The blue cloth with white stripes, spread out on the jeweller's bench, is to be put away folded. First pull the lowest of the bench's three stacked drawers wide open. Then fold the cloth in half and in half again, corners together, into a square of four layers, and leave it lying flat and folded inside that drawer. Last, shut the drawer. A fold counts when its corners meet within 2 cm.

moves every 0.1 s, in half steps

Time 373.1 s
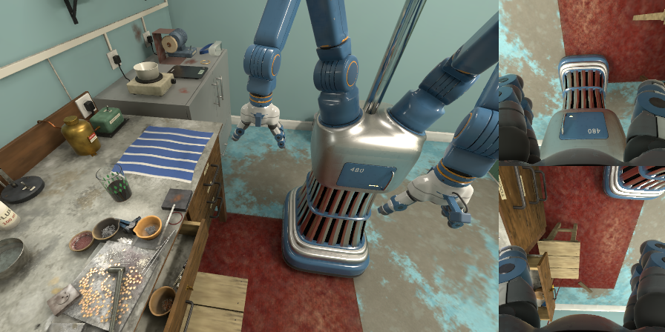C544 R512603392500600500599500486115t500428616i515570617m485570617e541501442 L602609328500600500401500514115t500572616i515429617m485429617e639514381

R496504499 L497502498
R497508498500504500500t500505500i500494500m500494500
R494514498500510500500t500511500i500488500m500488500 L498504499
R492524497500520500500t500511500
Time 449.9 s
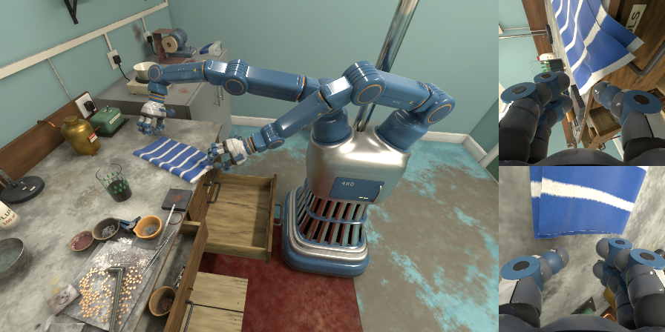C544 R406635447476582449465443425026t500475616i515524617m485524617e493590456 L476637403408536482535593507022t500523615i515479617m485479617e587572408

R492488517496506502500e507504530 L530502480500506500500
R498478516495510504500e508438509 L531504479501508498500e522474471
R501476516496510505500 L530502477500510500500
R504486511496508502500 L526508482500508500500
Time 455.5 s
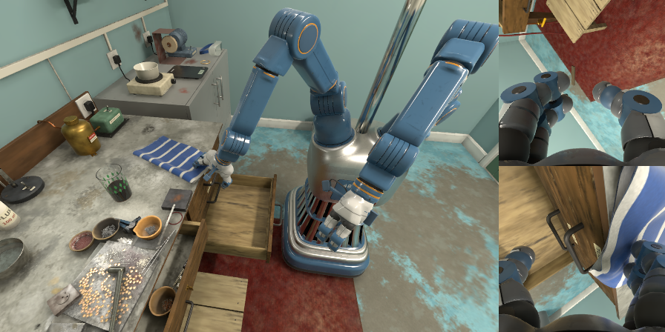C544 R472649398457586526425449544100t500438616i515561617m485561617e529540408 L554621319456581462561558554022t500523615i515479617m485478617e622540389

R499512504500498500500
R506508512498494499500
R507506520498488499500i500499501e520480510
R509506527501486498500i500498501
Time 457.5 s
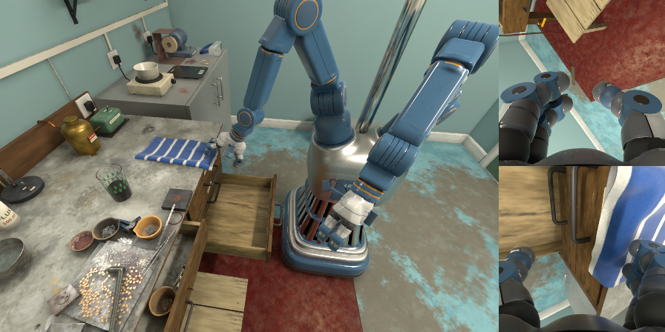C544 R480647420451587508414450513099t500438616i515560618m484560617e533530425 L554621319456581462561558554022t500523615i515479617m485478617e622540389

hold
Ri500501499
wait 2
R496506499
R496508499
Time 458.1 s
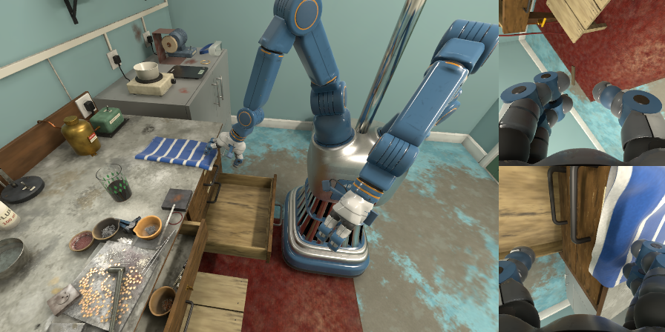C544 R479647420451587508414450513100t500438616i515560617m484560617e532530425 L554621319456581462561558554022t500523615i515479617m485478617e622540389

hold
hold
hold
R479506504501500511500t500505500i500494500m501495500
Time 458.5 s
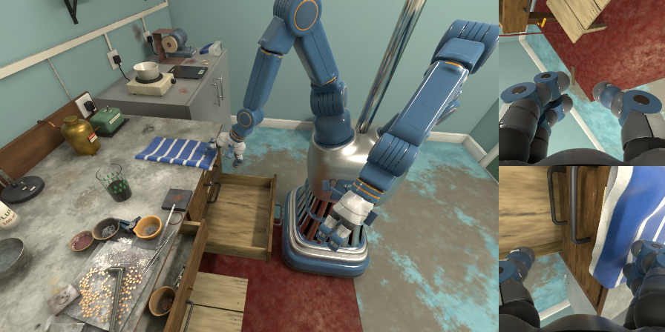C544 R479647420450586508415449513100t500438616i515561617m484560617e532530425 L554621319456581462561558554022t500523615i515479617m485478617e622540389

R458508508504500521500
R452510506503500525500t500505500m500495500
R455508506503500525500t500505500i500494500m500495500
R460506507503500525500t500505500i500494500m500495500
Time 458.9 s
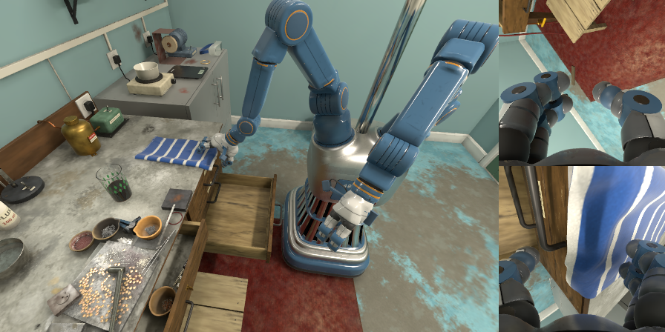C544 R470648422436576511425435511090t500443616i515555617m485555617e527535422 L554621319456581462561558554022t500523615i515479617m485478617e622540389

R462504506505498524500t500505500i500494500m500495500
R461504505502498514500t500505500i500494500m500495500
R461506505501500506500t500505500i500494500m500495500
R476502505t500505500i500494500m500495500
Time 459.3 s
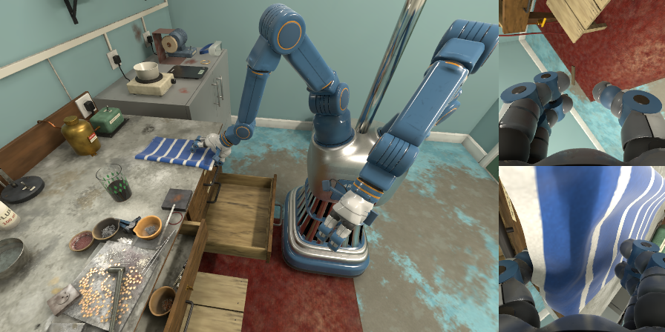C544 R461648424428568512433427510077t500449616i515548617m485549617e523539419 L554621319456581462561558554022t500523615i515479617m485478617e622540389

R493496500t500505500i500495500m500495500
R501492498t500505500i500495500m500495500
R503492500t500505500i500495500m500495500
R506492499t500505500i500495500m500495500
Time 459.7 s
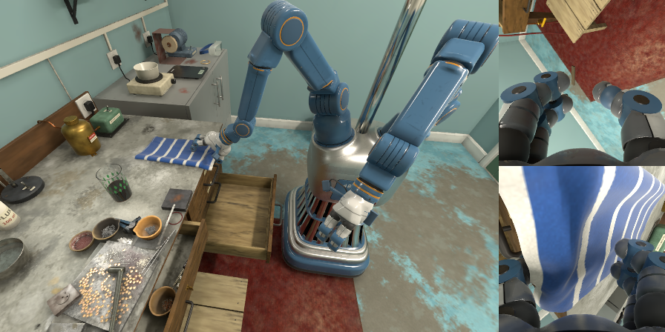C544 R462646424428568512433427510068t500454616i515543617m485545617e524538420 L554621319456581462561558554022t500523615i515479617m485478617e622540389

R508490496t500505500i500495500m500495500
R508490496t500505500i500495500m500495500
R510490497t500505500i500495500m500495500
R508492499t500505500i500495500m500495500
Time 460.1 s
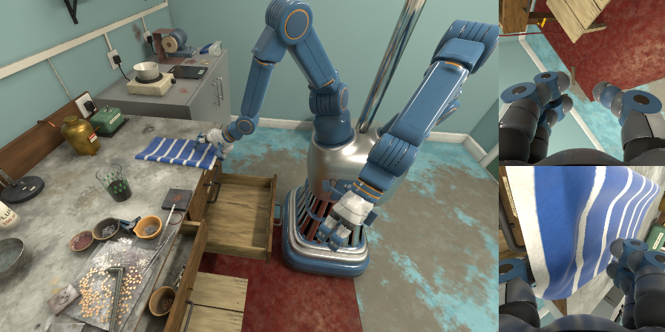C544 R465642423428568512433427510057t500460616i515538617m485539617e527535423 L554621319456581462561558554022t500523615i515479617m485478617e622540389

R507492498498500499500t500505500i500495500m500495500
R504494498t500505500i500495500m500495500
R502496497t500505500i500496500m500495500
R502498497t500505500i500495500m500495500
